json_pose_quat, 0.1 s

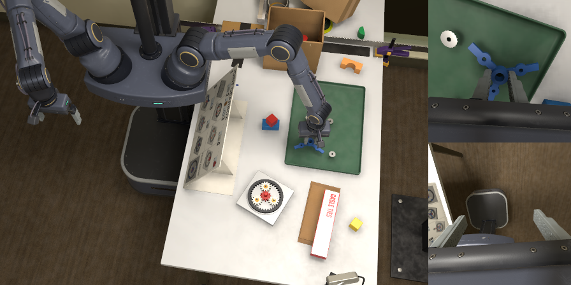R 409 -176 439, 0 0 -100, 0 -100 0, 110. L 203 647 52, 0 0 -100, 15 -99 0, 26. Base. Camera 1100 454 1792, -44 -9 -90, -13 99 -4
{"right": {"position": [0.409, -0.176, 0.439], "rotation": [0.001, 1.000, 0.000, -0.001], "gripper": 0.110}, "left": {"position": [0.203, 0.647, 0.052], "rotation": [0.000, 0.997, 0.073, 0.002], "gripper": 0.026}, "base": [0.000, 0.000, 0.000]}

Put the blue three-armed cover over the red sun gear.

{"right": {"rotation": [0.000, 1.000, 0.000, 0.000]}, "left": {"position": [0.222, 0.635, 0.088], "rotation": [0.001, 0.997, 0.082, 0.001], "gripper": 0.000}}
